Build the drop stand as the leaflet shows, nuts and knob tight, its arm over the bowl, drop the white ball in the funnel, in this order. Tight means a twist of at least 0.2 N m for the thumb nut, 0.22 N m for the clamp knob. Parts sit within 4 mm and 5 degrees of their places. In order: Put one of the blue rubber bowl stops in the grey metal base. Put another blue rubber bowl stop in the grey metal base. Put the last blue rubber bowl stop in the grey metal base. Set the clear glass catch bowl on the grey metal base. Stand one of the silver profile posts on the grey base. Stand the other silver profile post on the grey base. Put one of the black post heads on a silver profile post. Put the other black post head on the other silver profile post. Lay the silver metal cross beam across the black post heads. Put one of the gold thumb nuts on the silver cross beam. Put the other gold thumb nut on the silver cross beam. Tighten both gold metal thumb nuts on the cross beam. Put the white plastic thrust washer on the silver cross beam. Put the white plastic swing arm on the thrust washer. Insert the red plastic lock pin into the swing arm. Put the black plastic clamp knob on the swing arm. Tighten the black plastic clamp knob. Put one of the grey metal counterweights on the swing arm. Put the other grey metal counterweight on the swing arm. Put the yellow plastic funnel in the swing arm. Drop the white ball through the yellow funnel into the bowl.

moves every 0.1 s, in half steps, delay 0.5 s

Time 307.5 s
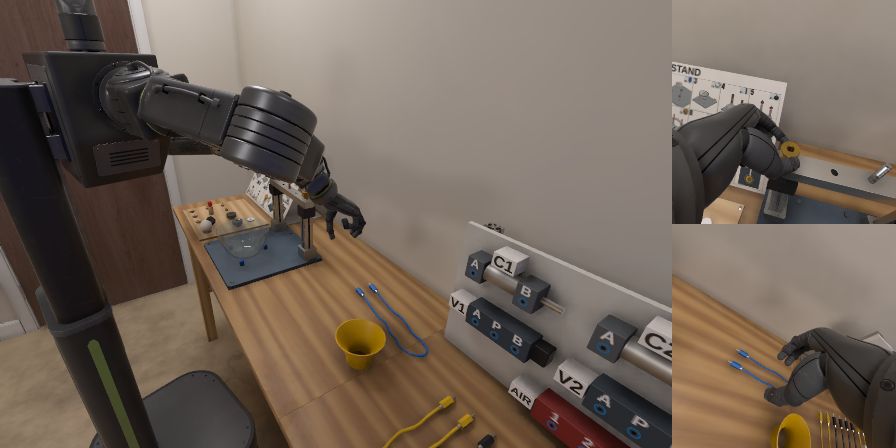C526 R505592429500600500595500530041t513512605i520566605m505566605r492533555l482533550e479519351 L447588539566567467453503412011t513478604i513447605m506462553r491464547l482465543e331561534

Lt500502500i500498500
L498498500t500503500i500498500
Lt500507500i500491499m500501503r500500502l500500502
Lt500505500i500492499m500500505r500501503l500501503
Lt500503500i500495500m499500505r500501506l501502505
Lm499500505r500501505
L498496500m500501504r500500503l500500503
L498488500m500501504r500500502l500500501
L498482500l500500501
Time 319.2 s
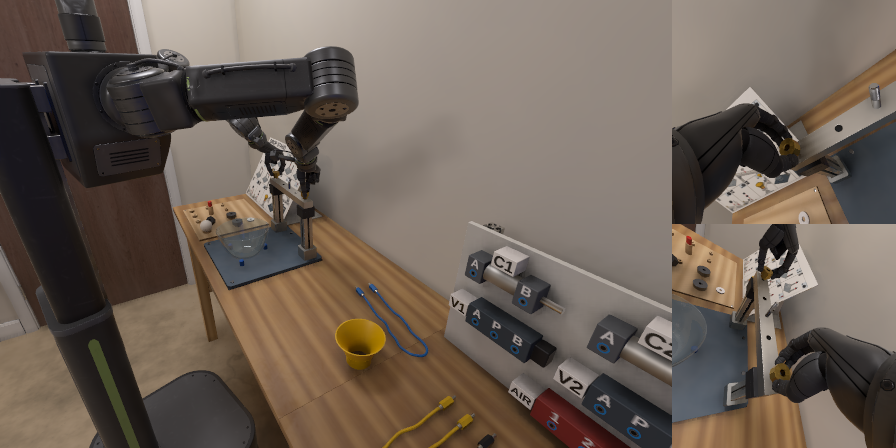C526 R477589489499600498516502599016t509526603i520554604m506556604r492534548l482535543e496508404 L447589538499600500417499444017t513475604i519445605m505446604r492466548l482465543e367507546

R498498500498596500500e467444614 L500498498500594500500t505467483e488600508
R498498500496610499500e448416636 L498498498498610498500
R500498500496622499500e428402644 L496498499497622497500
R500498500497630497500e414414639 L496500499497630497500t506467483i497517493m502514494
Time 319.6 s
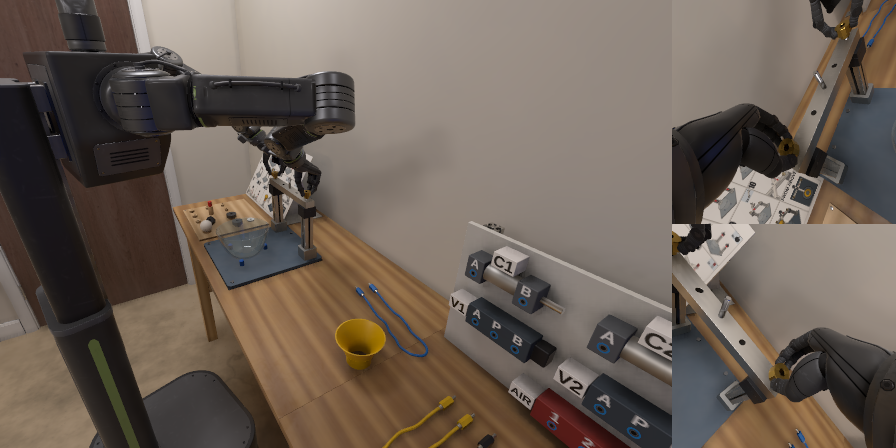C526 R478588490499600500572500569017t512525604i519555605m506555604r491535547l482535543e496516410 L447589538499600500400499504016t512474604i520445605m503446604r492465547l482465543e361505548

R500496498497636497500t503534482i499482493m499484493r500501500e409436623 L499500496498634500500
R499496496498624498500e421460597 L499498494498624500500t505469484m501513494e612524457
R498496498498586500500 L500498492500586500500
R497496497498546500500 L499498494500546502500
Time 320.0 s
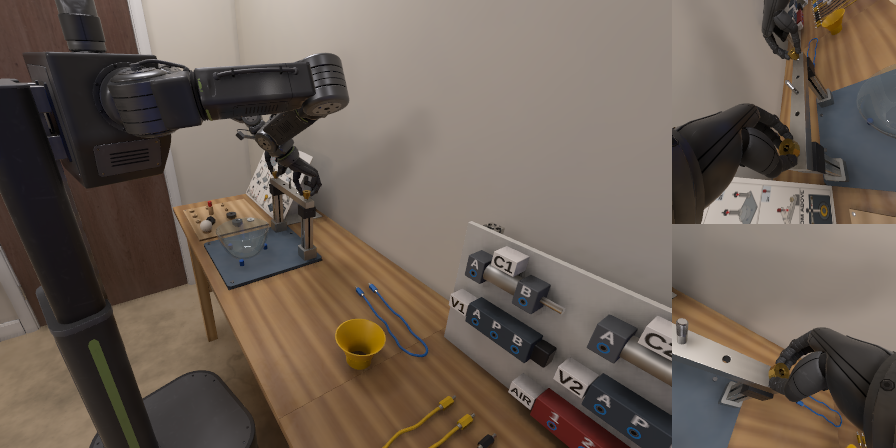C526 R478589490498600501597502522017t515526604i519555605m506555604r491535547l482535543e492509425 L447589538499600501415498553016t511474604i520445605m503447604r491464547l482465543e360515549

hold
Rt504533483i496484494
Rt503529487i496486495m498486494r500500499l500501499 L497498495502502500500t502473488i498516494m500512495
Rt503523491i497490497m498489496 Lt501478491i499514495m500509496
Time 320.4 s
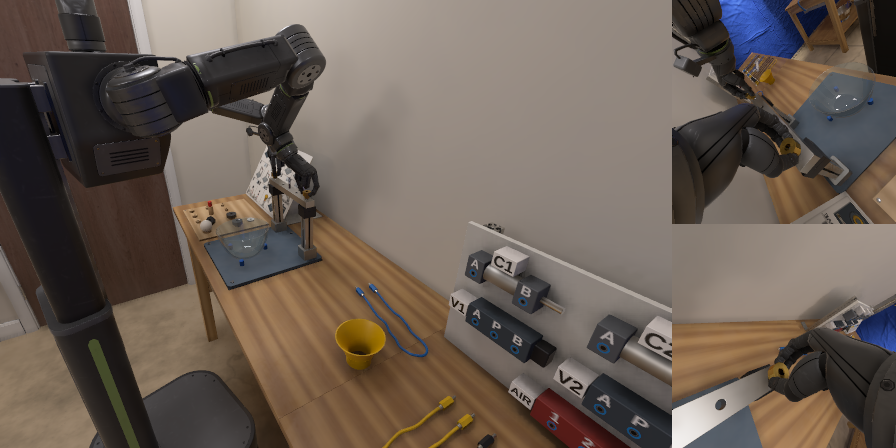C526 R478589490500600501588501453016t515526604i521554605m507555604r491536547l482535543e479497445 L447589538501600500471501596016t513474604i520444605m505446604r491464547l482465543e372525544

hold
hold
Ri497488496 Lt502477491
hold
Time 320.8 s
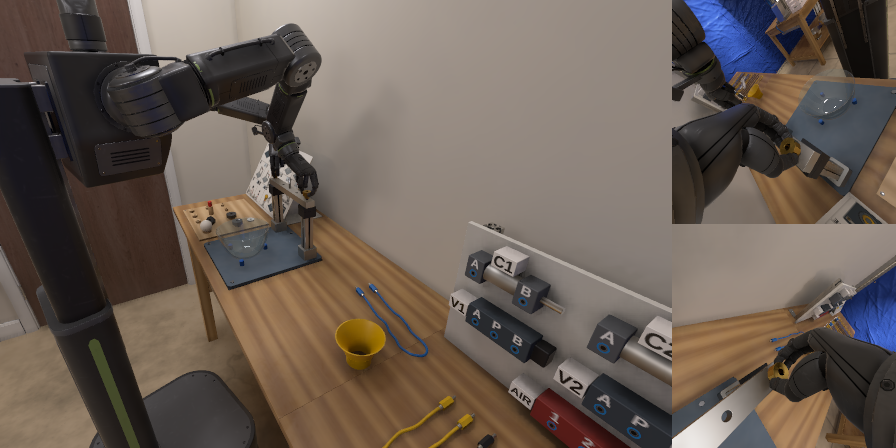C526 R478588490500600500582500442016t513526604i521554605m507556605r491536547l482535543e475496449 L447589538500600499483501599016t514474604i519444605m505446604r491464547l482465543e377525542

R501498494 L499498496
hold
hold
L499498496
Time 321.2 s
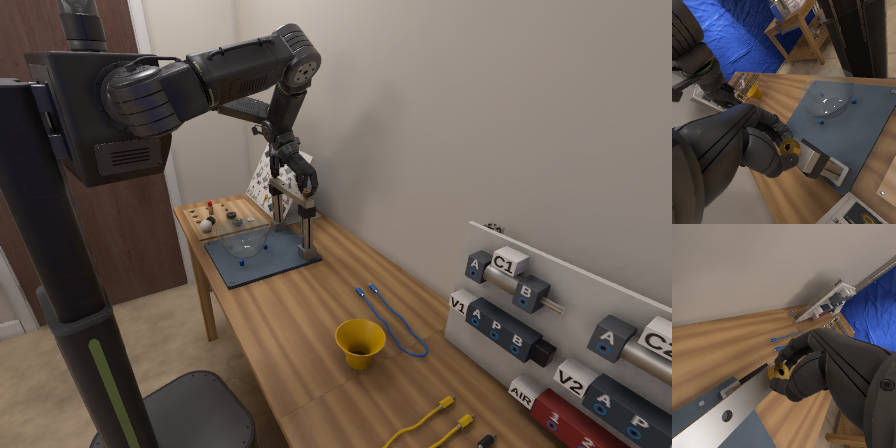C526 R478588490500600500582500442017t513526604i521555605m505556605r491536546l481536542e475496449 L447589538500600500483500599017t513475604i521445605m505446604r491464547l482465543e377525542

hold
hold
R498498498500488500500t501516494i499492497m500493497 L499498496500488500500t501484494i498509497m500506497
R498498498500472500500t500504499i500498499m500498499 L499498496500472500500t500496499i499502499m500502499
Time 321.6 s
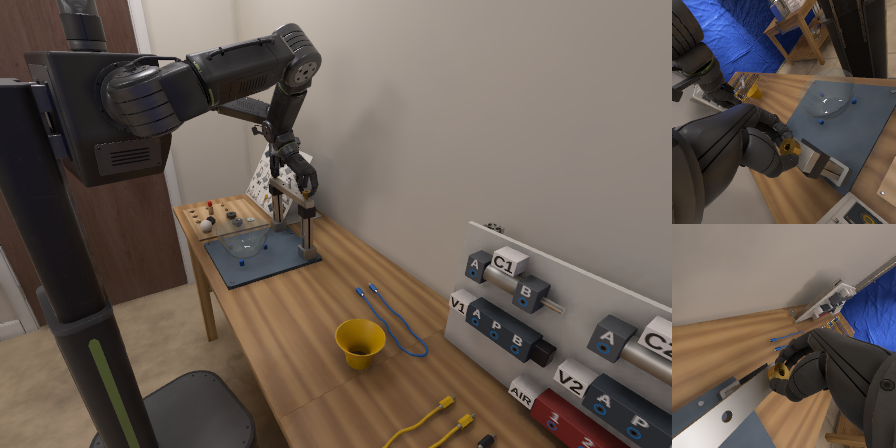C526 R478588490500600500582500442017t513525604i520555605m505556605r491536546l481536542e476496448 L447589538500600500483500599017t513475604i521445605m505446604r491464547l482465543e377525542

R498498498500438500500t500499500i500501500m500501500e503476486 L498498498500436500500t500501500i500499500m500499500
R498498498500406500500t500499500i500501500m500501500 L498498500500404500500t501501500i500498500m500499500e421482532
R499498496500380500500t499499500i500502500m500502500e532478446 L496498499500380500500t501501500i500498500m500498500
R497498495500372500500t499498500i500503500m500503500e549494427 L496498499498372498500t501502500i500497500m500498500
R497498495502378500500t499493500i500506500m500506500r500500501l500499502e566520406 L499498496498378498500t501507500i500494500m500494500r500500501l500500501
R499498496502390500500t499493500m500504500r500498505e570538395 L501498494498390498500t500506500m500493500r500501504l500501503e485406501
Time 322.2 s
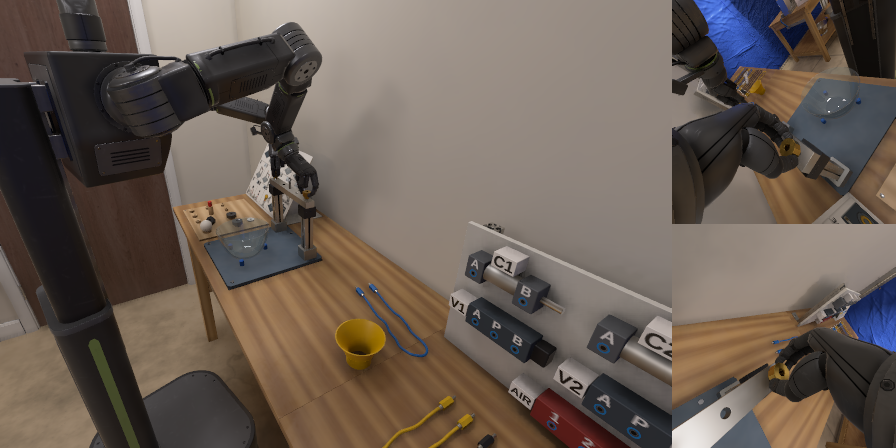C526 R478588490500600500585500447018t513525604i520556605m505556605r491536546l481536542e476496448 L447589538500600500478500598018t512475604i520444605m505446604r491464547l482465543e376525543

R501498496502404500500t499495500r500499504l501498505e567552390 L502498492498404498500i500498500m500495500r500501503
R503498497502422500500t500499500r500498504l501498504e554552405 L499496494499422496500r500501505l501501504e557372465
R503500497502440500500r500499504l501499504e540544419 L497496497498440498500m501500501r500500503
R499500496502450500500r500500504l500500503e526536436 L493496496498452500500r500499503l500500502e534444477
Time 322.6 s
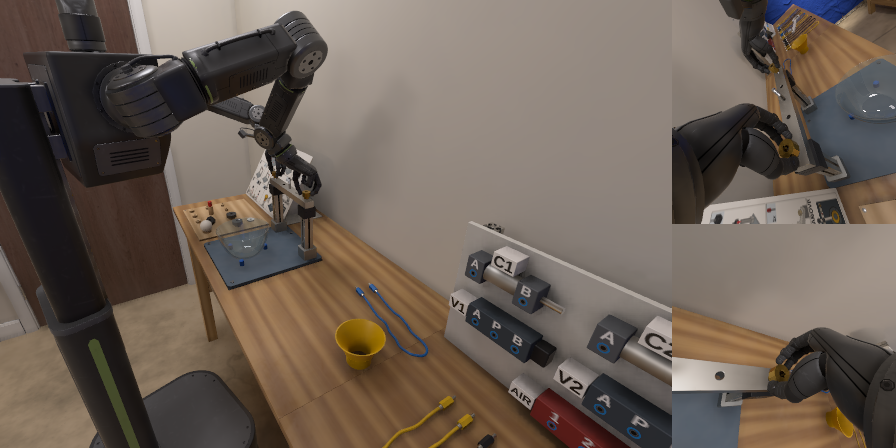C526 R478588490500600499600500502024t514521604i520558605m505558605r491536546l481536542e479492441 L447589538499600501428498569023t513478604i520442605m505443605r491464547l482465543e363520548

R498500498502454500500e521534443 L493498494498456502500r500500502l500500501e495506503
R498500500502456500500e518530447 L497498497498454500500i499500501l500500501e464550523
R498498502502448500500r500500501e517534442 L498498500500446498500e461574526
R498500500500424500500e515542432 L498498502500422498500r500501501l501500501
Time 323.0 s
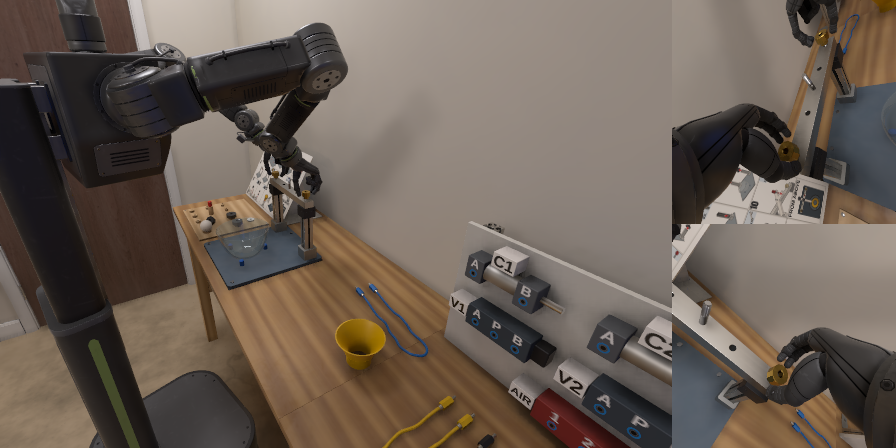C526 R478588490500600499580501560034t513516604i520563605m505562605r492534552l482533547e490498425 L448589538500600501401500514034t513484604i521438605m505437605r491465552l482466547e364503546

R500500498500400500500e514540427 L500498502502398498500
R501500496502392500500e509524441 L500496500502390498500
R501498494503396503500e501494478 L502496498502396498500l500501501
R501498496503406503500e497476505 L500500498502406498500
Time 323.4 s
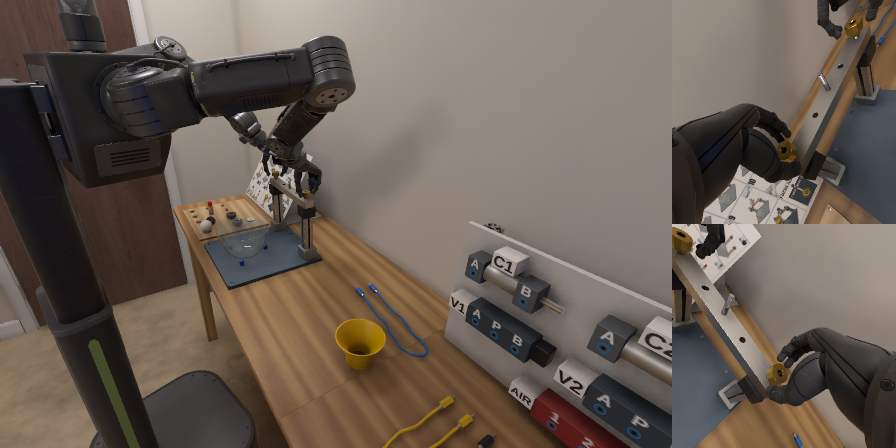C526 R478588490500600500562500579033t513516604i520563605m505562605r492534555l482533550e494503415 L447589537499600499401499489034t513484604i520437605m506437606r491465554l482467549e366498545

R502496502504414501500e499498506 L498500500500412500500e562514479
R501494506504420499500e502540498 L496500499500418500500e572498471
R499496504502420500500 L497500497500418500500e580480462
R498496500502404500500 L497500495502406502500e596458445
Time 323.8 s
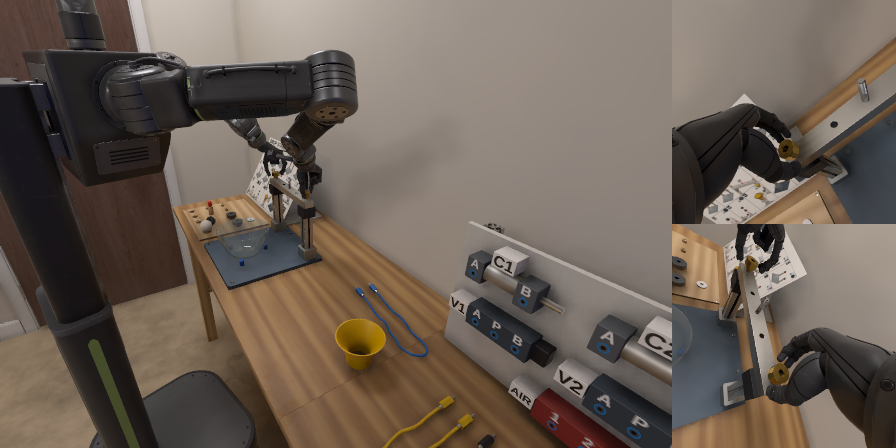C526 R478589490500600498521502598033t513516604i520563605m505562605r492534555l482533550e496509404 L447589538500600499416499446034t513484604i520438606m506437606r491466555l482467549e364508547

R498496498502388502500 L497498495502390502500e610450428
R496498499502374502500 L498496498502376502500e613456416
R494498501502372502500 L498496500502372502500e606468411
R494498501502404502500 L498496500500404500500e577480431
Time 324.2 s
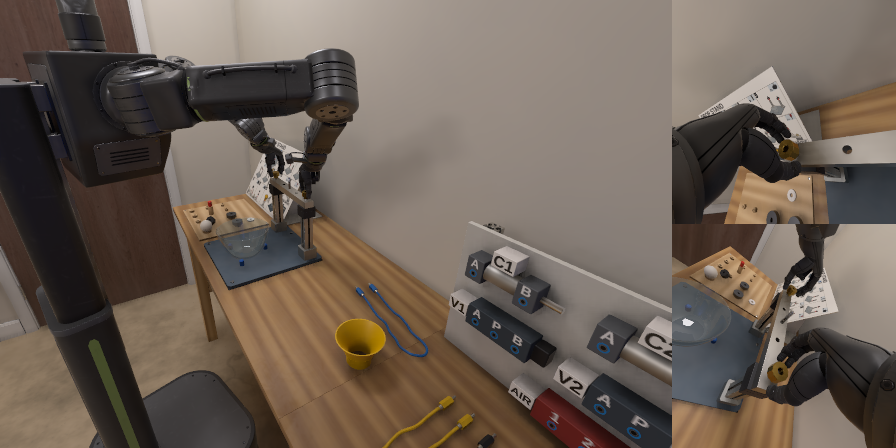C526 R479589489501600499471501596033t513516604i520563605m505562605r492534555l482533550e496508404 L447589538501600499454500411034t513484604i520438606m506437606r491466555l482468550e373511544

R494496501502444502500 L498496498500444500500
L498494498
hold
hold
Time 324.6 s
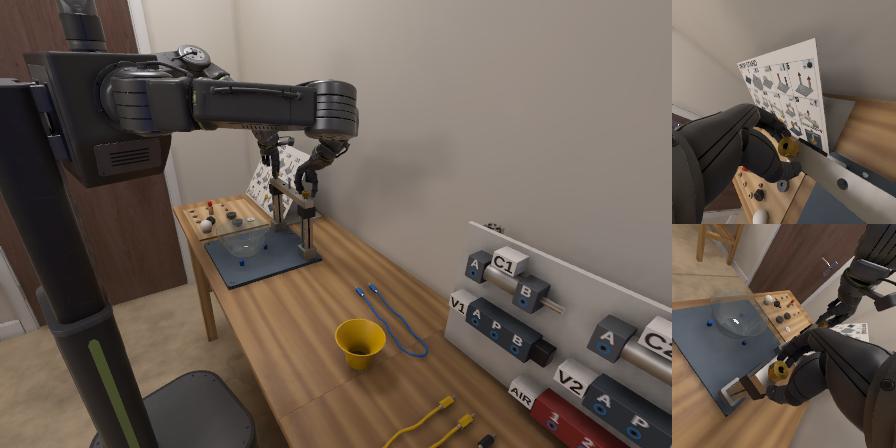C526 R479589489501600499418501557033t513516604i520563605m505562605r492534555l482533550e496519407 L447589538500600500518500402034t513484604i520438606m506437606r491466555l482468550e388504535

hold
hold
hold
R498500502 L496500501
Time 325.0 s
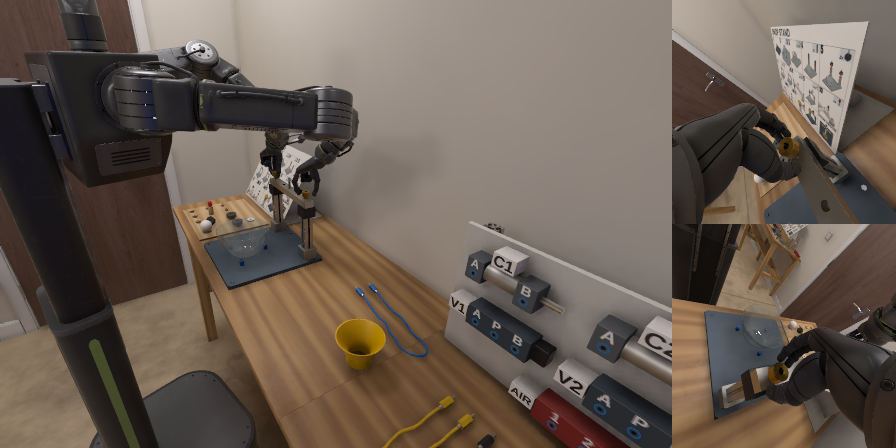C526 R479588489499600501404499527033t513516604i520563605m505562605r492534555l482533550e494522416 L448589538500600500549500413034t513484604i520438606m506437606r491466555l482468550e398501526

R495500503 L493500503
hold
L496500501
R498500500
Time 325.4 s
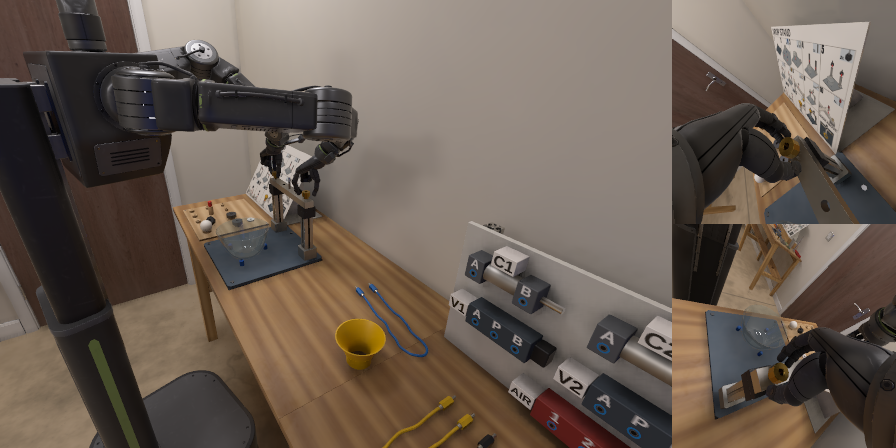C526 R479588489499600500404499526033t513516604i520563605m505562605r492534555l482533550e494522416 L448589538500600500550500413034t513484604i520438606m506437606r491466555l482468550e398501526

hold
hold
R497498497t500504500i500496500m501496500 L496498499500502500500t500496501i500507500m500506500
R497498497500504498500t500510500i500490500m501490500 L496498501500504500500t500491501m500511500
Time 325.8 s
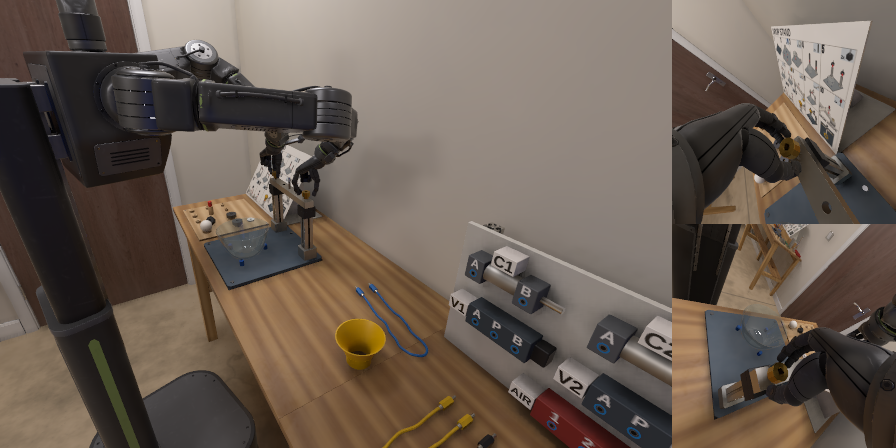C526 R479588490499600500404499526033t513516604i520563605m505562605r492534555l482533550e494522416 L447589538500600500549500413034t513484604i520438606m506437606r491466555l482468550e398501526

R497498497500510498500t500508500i500492500m500492500 L498498502500508500500t500490500i500507499m500506499
R497498497500516500500t501509498i500497499m500496499r500500499 L498500502500516500500t500495500i500506500m500506500
R497500497500530500500t502521492i499492497m499492496r500500498l501500498e504492480 L498500500500530500500t501494498i500505499m499504498
R497500497500548500500t504533484i498485494m499485492 L498500500500550500500t502479492i499512496m499511495r500500498l501499498
R497500497498582500500t504533483i498483494m499483491r500500498 L496500499500582500500t504466484i498517493m499516492
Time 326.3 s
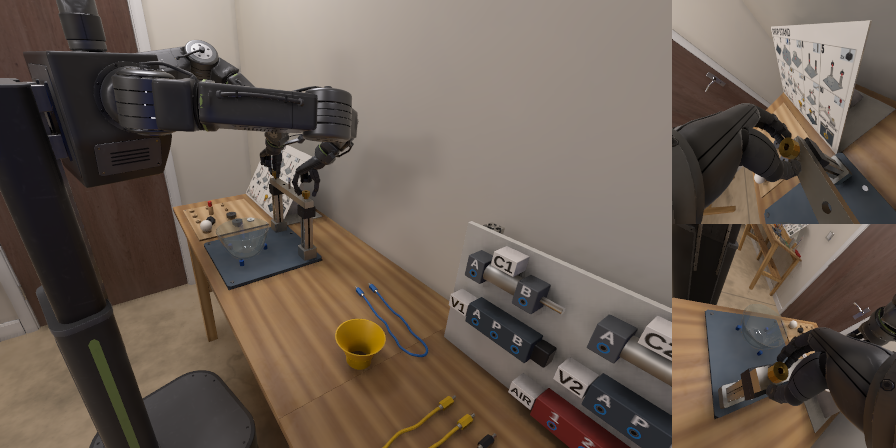C526 R479589490499600500404499527029t513518604i520560605m505560605r492534555l482533550e494522416 L447589538500600500549500413029t513482604i520441606m506440606r491466555l482468550e398501526

R497498497500608500500t503526489i498486496m499485494r500500498l500500498e509462439 L496500499500608500500t504464482i497519492m499517492r500500497e433494553
R496498499500614500500t503524490i497487496r500500498 L497498497500612500500t504464482i496520492m499517492l501500498
R496498499502604500500t504528487i497486495m500484493r500500498l500500498 L497498497500604498500i496521492r500500498e416518564
R498498500502592500500t505531484i497484494m500482492r500500498l500500498 L498498500500592498500t503466483i498521492m501515493r500500498l500500498e415526559
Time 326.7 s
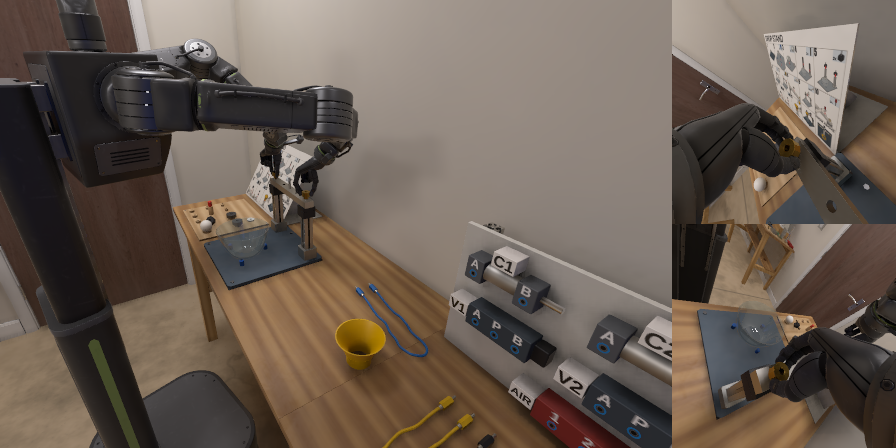C526 R479589490500600500407500537018t513525603i520556604m505556605r492534554l482533549e495522414 L447589538500600500539500408020t513478605i520445606m505446605r491466555l482468550e397500527

R498498498502584500500t505533483i498483494r500500498e495440503 L498498500498586498500t501468484i500521492m501513494r500500498l500500498e411542558
R494498499502580502500r500500498l500501498e500488492 L500498500498582500500t499471486i499519492m501512494r500500498e408548554
R492498498502580502500m501482491r500501498e504544474 L498498500500582498500t498474488i497516494m501511495r500500498l500500498e417544543
R496498499502584500500e504568474 L498498500500584498500t498478491i497514495m501509496r500499498e420542536
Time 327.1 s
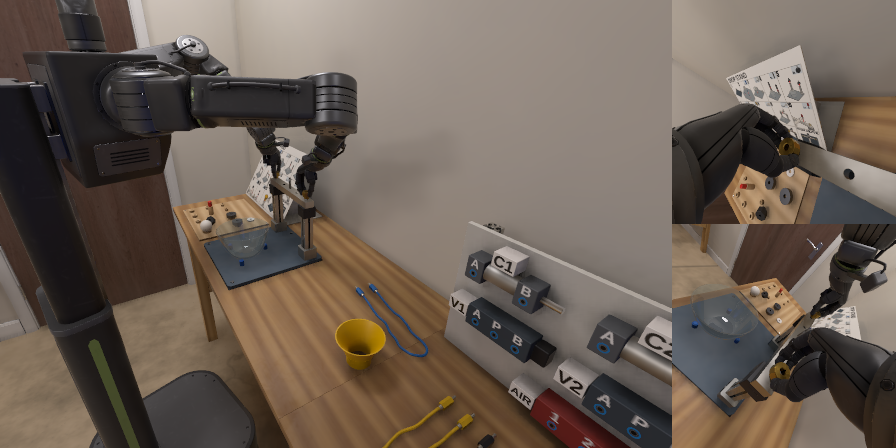C526 R479589489501600499441501581017t512526604i520555604m504555605r492534552l482533546e496516405 L447589538499600500485500401016t514475604i518445605m503449604r491466552l483467547e389498533

R500498500500602498500 L498498498500600500500t498481493i499512496m501507497r500499498l500499498e424530528
R502498500502620498500 L497498497498616500500t498484495i500510497m500505498e432522522
R500498502502618498500r500501499l500501499 L496498499498614500500t499483495m500507498r500499499e454508512
R500498502502604498500e496528554 L496498501498600498500t501479492i498512496m500509496l500499499
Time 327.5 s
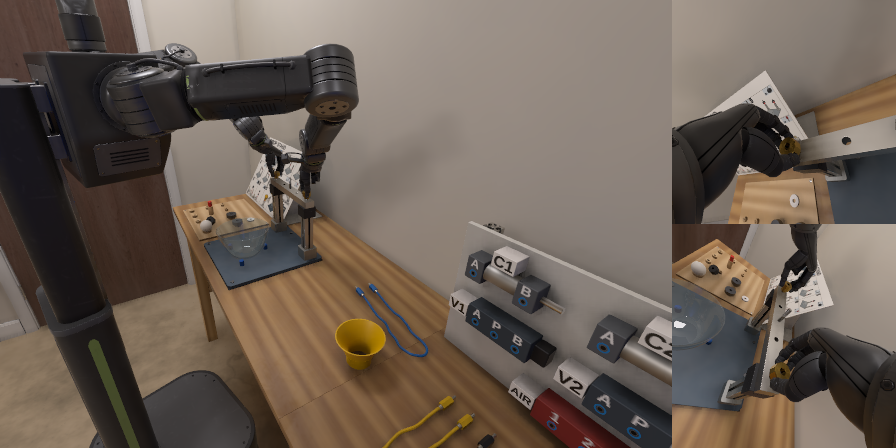C526 R478589489500600499485501599016t513526603i520554604m503555604r492534549l482534544e496507404 L447589538499600500440499420016t514475604i520445605m504448605r492466550l482467545e375503542

R500498500502588498500e494504566 L498498502499586496500t503474490i497514495m500512495r500499499
R500498498500584498500e488486581 L502498502501580496500t504471488i497516494m499513494r500499499
R498498498498588498500e483460597 L502498500500584498500t504469486i498517494m499514494e498520502
R498498500498594500500e467424622 L500498500500592498500e490590506
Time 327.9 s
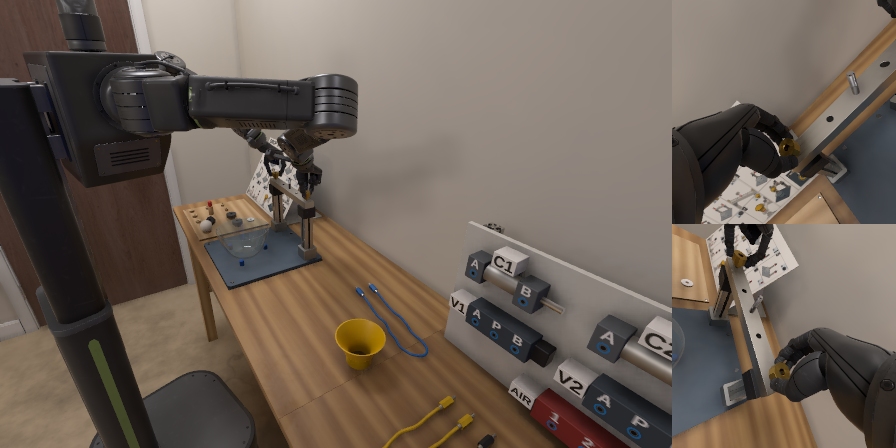C526 R478589489499600499540501592016t512526604i521554604m505555604r492535548l482534544e496517402 L447589538498600500406498465017t511476604i520446605m505447605r492466548l482466543e363508547

R498500500498604500500e446396642 L498498498498606500500
R500498498496620499500e427390648 L498498500498620500500t504471487i496516494m499513494
R503498497497634497500e411406642 L498498502498634498500t504473489i496514495m499512495
R505498497497644497500e407432627 L500498498497642497500t504476490i497514495m500511495
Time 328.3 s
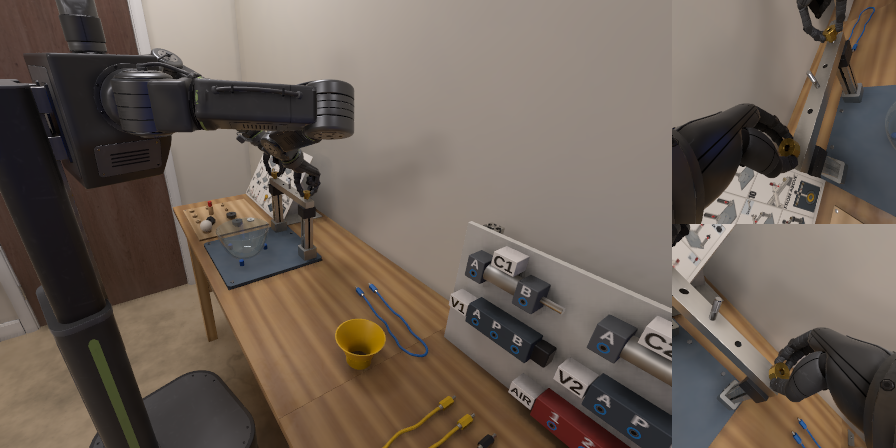C526 R478589489499600501580500560016t512526604i521554604m505555604r492535547l482535543e495519411 L447589538499600500401499515016t511476604i520446605m505447605r492464547l481465542e361506548

R502498498498626498500e421460597 L501498494497624497500t504477491i498514495m500510496e612524455
R500498498498584500500 L499498494498582500500t503478492
Lt503479492
Lt502481494i498513496m500509497
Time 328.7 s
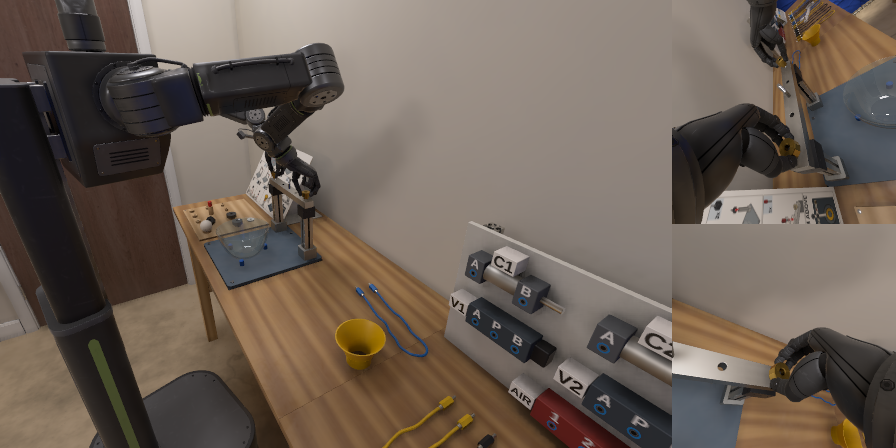C526 R478589490499600501600501505016t512526604i521554604m505555604r492535547l482535543e489505431 L447589539499600501426498567016t511475604i520446605m505447605r492464547l482465542e361520548

Lt501485496i499511497m500506498
Rt504532484i497485494m500484493r499501499 Lt501484495
R498498498t502524490i497489496m500488495
Lt501484495
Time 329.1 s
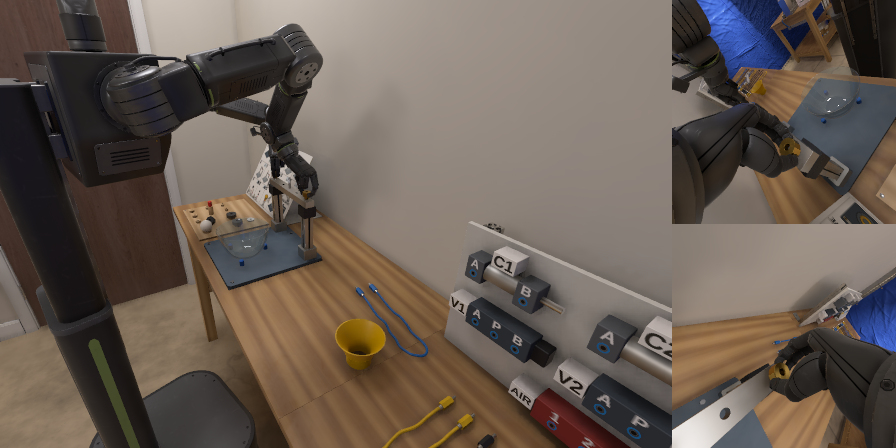C526 R478589490500600501583500445016t513525604i521554604m505555604r492535547l482535543e476496448 L447589538501600499480501598017t512475604i520445606m505447605r492464547l482465542e376525543

R499498496m499488495 L500498498
R499498494
hold
L499496496
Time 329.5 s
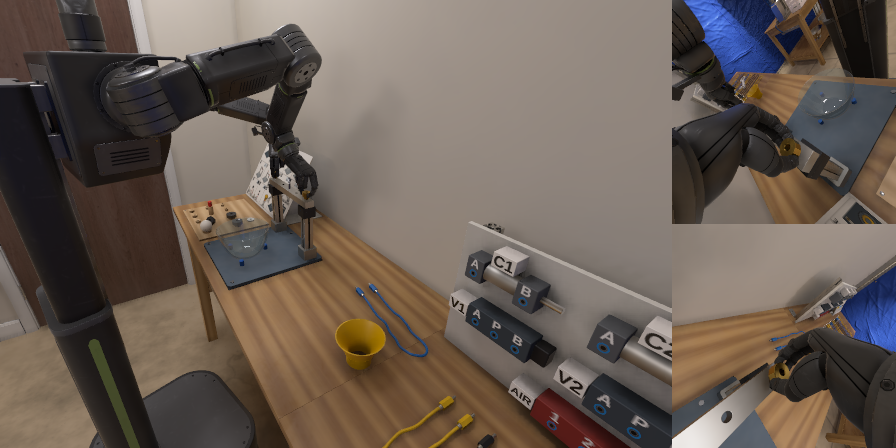C526 R478589490500600500582500442016t513525604i521554604m505555604r491536547l482535543e476497449 L447589538500600499483501599017t512476604i520445606m505447605r492464547l482465542e378525542

Rt503528487i498487495m500486494
Rt504531485i498485495m500485493
Rt505534482i498484494m500483492
Rt503528487i498487495m499486494 Lt501487496i498509497m500505498
R501498496500490500500t501511496i499495498m499494498 L497496497502490500500t500495499i499504499m500502499
R501498496500476500500t499499500i499500500m499500500 L497496497502476500500t500501500i500499500m500499500
R501498496500442500500t500499500i500501500m500501500e503478486 L497498497502442500500t500501500m500499500
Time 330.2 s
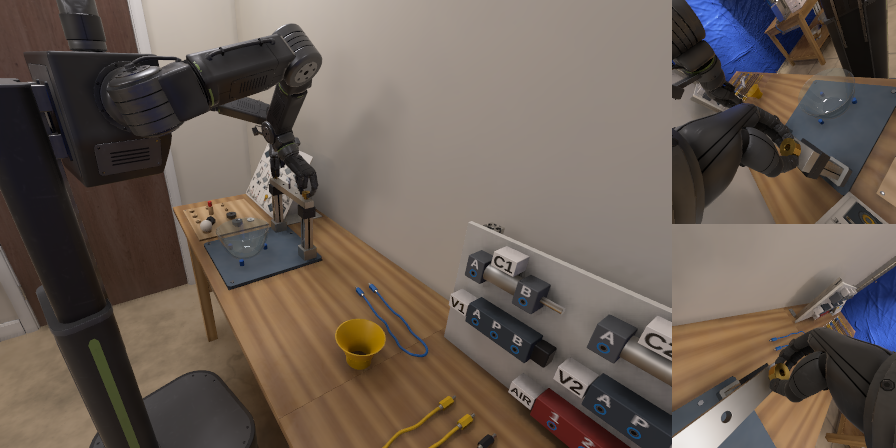C526 R478589489500600500582500442017t512525604i520554604m505555604r491536547l481535543e476496448 L447589538500600500483501599017t512476604i521445606m505447605r492464547l482465542e378525542

R499498496500408500500t500499500i500502500m500503500 L498498498500408500500t500501500i500498500m500498500
R498498498500380500500t499499500i500503500m500503500e530478449 L497498497500382500500t501502500i500498500m500498500e409468533
R497498497500370500500t499496499i500506500m500505500r500500501l500500501e546492428 L497496497498370498500t501504500i500495500m500495500r500500501l500500501
R497498495500376500500t499494500m500505501r500499504l500498502e563516407 L497496495498376498500t501506500i500494500m500492499r500500503l500501503
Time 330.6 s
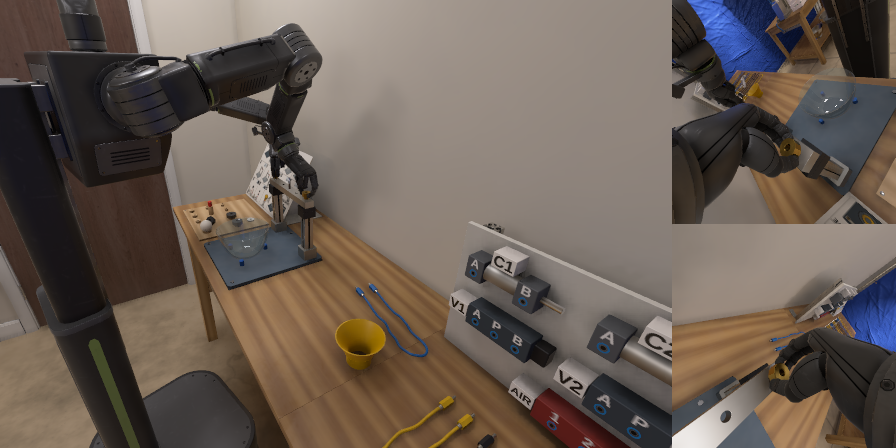C526 R478589489500600500583500444018t513524604i520554604m505555605r491536547l481535543e476496448 L447589538500600500480500598019t512477605i520445606m505446605r492464547l482465542e378525542

R499498496502388500500r500499503l501497503e568538396 L501498494499386496500r500501503l501503503
R499498496502402500500t500498501i500502501r500498505l500499503e567550390 L502498492499402496500m500497500r500502505l500501503
R501500496502420500500m500501500r500500503l500500502e551548407 L501498494499422496500t500501500r500501503l500500502
R501500496502438498500r500501503l500500501e537542424 L497496495498440498500m500501500r500500503l500500502e564390461
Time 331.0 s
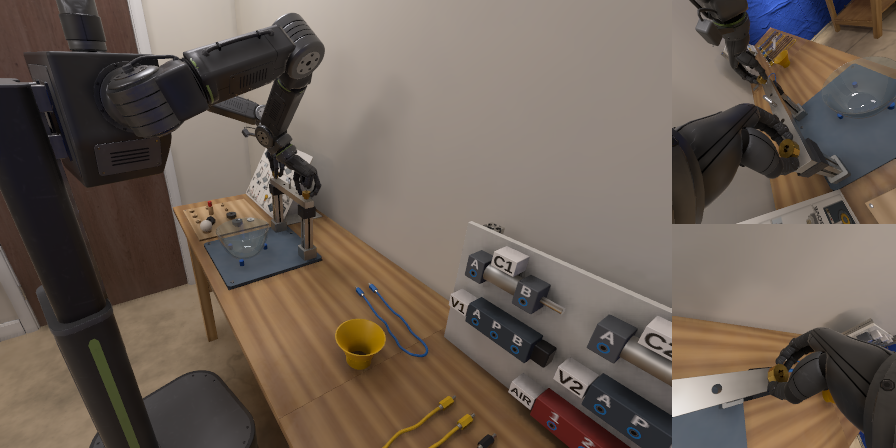C526 R478589489500600500600500491024t513520604i520557605m505558605r491536547l481535543e477492444 L447589539499600501436498577024t512479605i520442606m505443606r492464547l482465542e367523546

R498500498502452500500r500500502l501500501e528536437 L493496496498454500500m500501500r500500503
R498498500502458500500l501500501e520532447 L493496496498458500500r500500502l500500501
R498498502502460500500l500500501e517528449 L495498497498458500500i499501499r500500502l500500501
R498498502502460500500r500500501l500500501e514526454 L498498502500458498500r500500501l501500501e465556521
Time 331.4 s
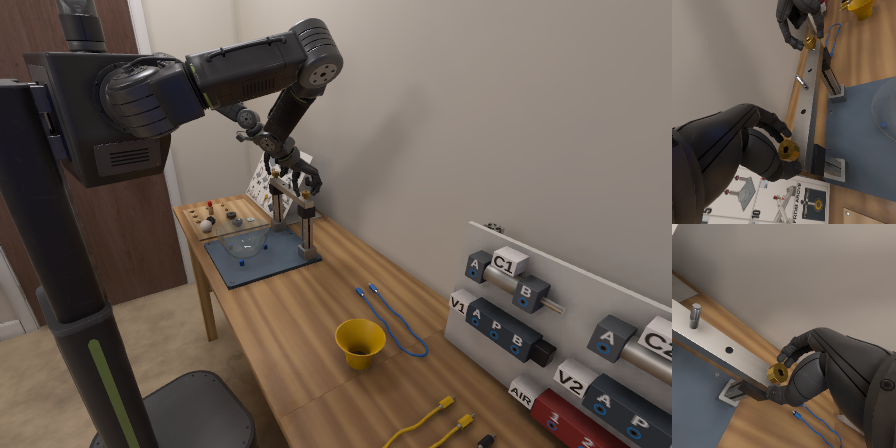C526 R478589489500600499586501551034t512515604i520562605m505562606r491534552l481533546e488496429 L448589538499600501403499524035t513484605i520437606m505436605r492466551l482467546e361509548

R498498500502444500500r500500501l500500501e515532442 L500498500500444500500l501500502e473568519
R501500496500416500500l500500501e513540429 L500498500500416500500
R501500494500396500500r500499501l500500501e511532431 L500498500500396498500
R503500495502394500500e504514452 L500496500502394498500
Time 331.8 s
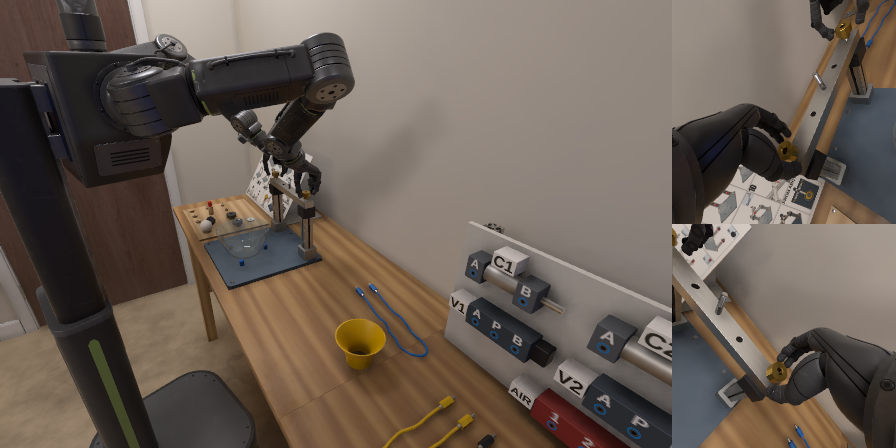C526 R478589489500600499568501573034t512516605i520562606m505563605r491535554l482533547e493502418 L447589538499600500400499497035t513484605i520437606m505437605r492466554l482467548e367497544

R500498498503402503500l501500501e498480489 L500496498502402498500e552524489
R500496502503412503500e495472513 L498500498502410498500e563510483
R501494504504420501500e500502508 L498500500502418500500e564498477
R501494506504424501500e505550497 L496502499502422500500e574484469
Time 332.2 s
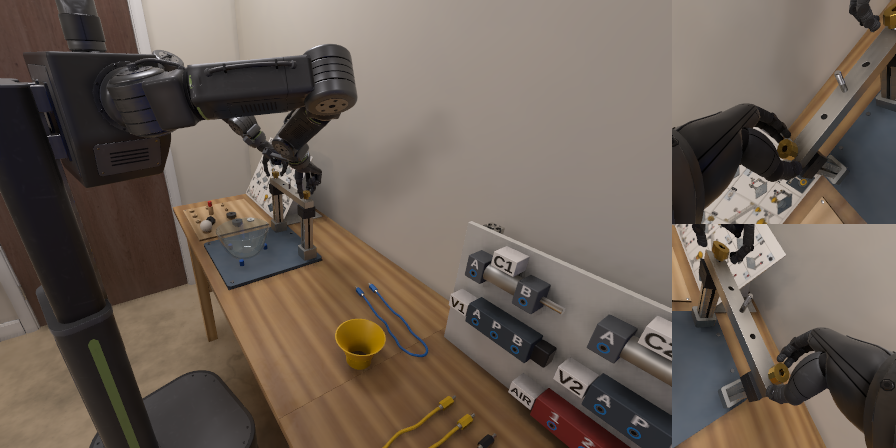C526 R478589489500600499538501592034t513516605i520562606m505563605r491534555l481533549e495507409 L447589538499600499407499462034t513484605i519438605m505437605r492466555l482467550e362507548

R500496502502424500500 L497500497500424502500e578468462
R498498498502410500500 L499500496500410502500e594454447
R497498495502390500500 L498498498500392502500e608444427
R494498499502374502500 L498496500502376502500e613456416
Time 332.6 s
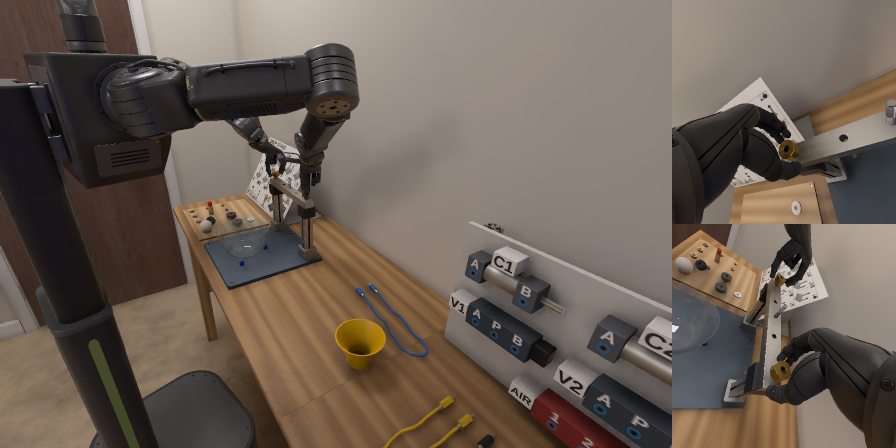C526 R478589488500600498484501599034t513516605i520562606m505563605r491534556l482533549e495506404 L447588538501600500441500419034t513484605i519438605m505437605r492466555l482467550e368512546

R494496501502370502500 L498496502502370502500e606464409
R493496503502400502500 L500494500502400500500
R495496503502440502500e490506555 L500494498502440500500e547492455
hold
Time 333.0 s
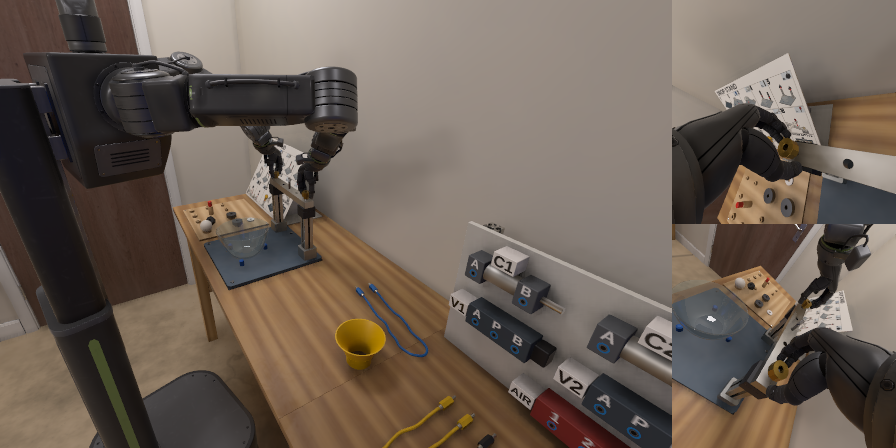C526 R479589489501600499442501582034t513516605i520562606m505563605r491534556l482533550e496514403 L447589538501600499484499401034t513484605i519438605m505437605r492466555l482467550e380508541

hold
hold
hold
hold
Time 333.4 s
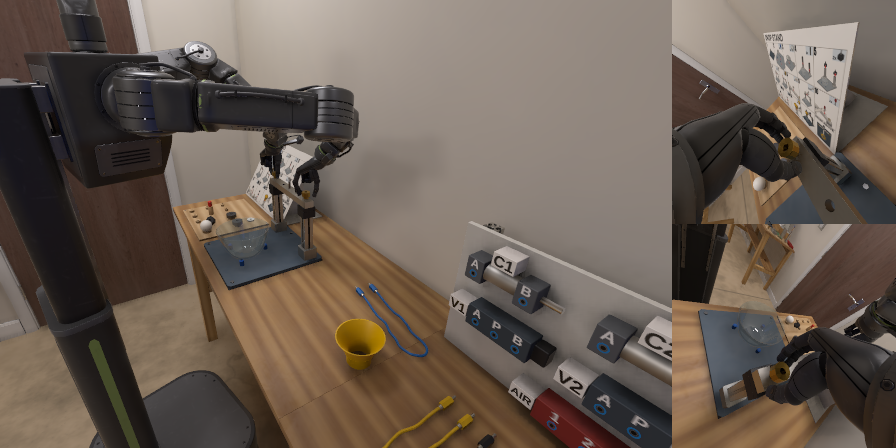C526 R479589489500600500406500534034t513516605i520562606m505563605r491534556l482533550e495522414 L447589538500600500543500410034t513484605i519438605m505437605r492466555l482467550e396502528

hold
R496500501 L496500501
L494500501
hold
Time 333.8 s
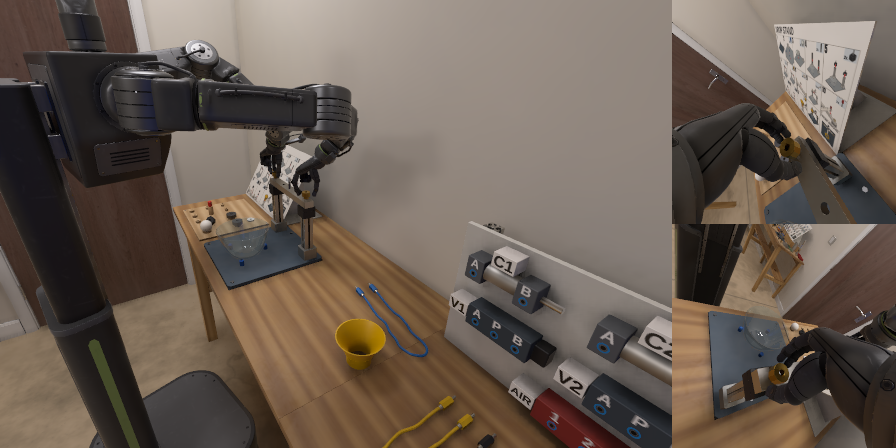C526 R479588489499600500403499524034t513516605i520562606m505563605r491534556l482533550e494521417 L447588538500600500552500415034t513484605i519438605m505437605r492466555l482467550e398501526

L496500501
hold
hold
R496500499500502498500t500505500i500495500m500495500 L498500500500502500500t500495500i500503501m500505500
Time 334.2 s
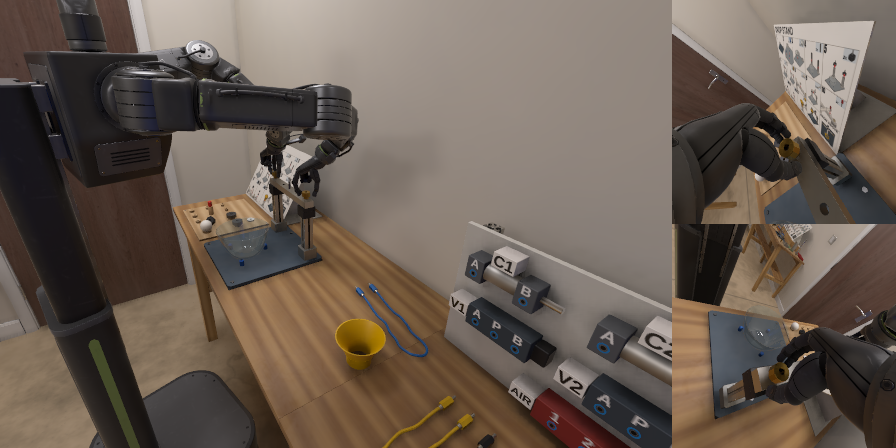C526 R479589489499600500403499524034t513516605i520562606m505563605r491534556l482533550e494521417 L447589538500600500552500415034t513484605i519438605m505437605r492466555l482467550e398501526

R496500499500504498500t500511500i500489500m500490500 L498500500500504500500t500489500i500509501m500510500
R496500499500510498500t500506499i500497499m500497499 L498500500500510500500t500496499i500501500m500502499
R496498499500516500500t501517495i499492498m500492497r500500498l500500499 L498498500500516500500t501483495i499508497m500508497r500500499l500500499
R498498500500530500500t503528488i498486495m499488494l500500498 L498498500500530500500t500501500i500506500m500501500r500501500l500501500
R498498500500548500500t505534483i498480493m499483492r500500497 L496498499500548500500t501488497i500509498m500508498r500500499l500500499
R496498499500582500500l501500498e510480445 L496498501498582500500t503474490i499515496m499514495r500500498l500500498e458484534
